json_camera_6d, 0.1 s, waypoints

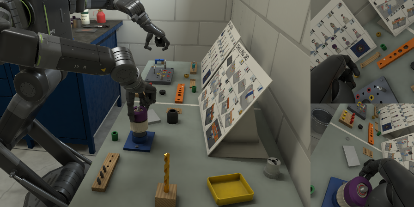R -55 27 849, 1 89 45, 42 -41 81, 67, tips 15 5 125, 24 88 126, 7 88 125, -10 41 66, -22 39 59. L 8 -259 1287, 1 89 46, -99 -5 12, 33, tips 15 -14 108, 16 -80 109, 6 -44 74, -10 -41 66, -22 -40 60. Base. Camera 1334, -1 -89 -46
{"right": {"position": [-0.055, 0.027, 0.849], "rotation": [-0.906, -0.183, 0.380, 0.422, -0.413, 0.807], "gripper": 0.067, "thumb": [0.015, 0.005, 0.125], "index": [0.024, 0.088, 0.126], "middle": [0.007, 0.088, 0.125], "ring": [-0.010, 0.041, 0.066], "little": [-0.022, 0.039, 0.059]}, "left": {"position": [0.008, -0.259, 1.287], "rotation": [-0.130, 0.452, -0.882, -0.992, -0.052, 0.119], "gripper": 0.033, "thumb": [0.015, -0.014, 0.108], "index": [0.016, -0.080, 0.109], "middle": [0.006, -0.044, 0.074], "ring": [-0.010, -0.041, 0.066], "little": [-0.022, -0.040, 0.060]}, "base": [0.000, 0.000, 0.000]}

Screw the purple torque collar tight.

{"right": {"position": [-0.055, 0.026, 0.851], "rotation": [-0.976, 0.110, -0.189, -0.218, -0.444, 0.869], "gripper": 0.068, "thumb": [0.015, 0.005, 0.125], "index": [0.024, 0.088, 0.126], "middle": [0.007, 0.087, 0.125], "ring": [-0.010, 0.041, 0.066], "little": [-0.021, 0.040, 0.058]}, "left": {"position": [0.008, -0.259, 1.289], "rotation": [-0.136, 0.451, -0.882, -0.991, -0.055, 0.125], "gripper": 0.032, "thumb": [0.015, -0.014, 0.108], "index": [0.016, -0.080, 0.109], "middle": [0.006, -0.044, 0.075], "ring": [-0.010, -0.041, 0.065], "little": [-0.021, -0.039, 0.059]}, "base": [0.001, 0.000, 0.000]}
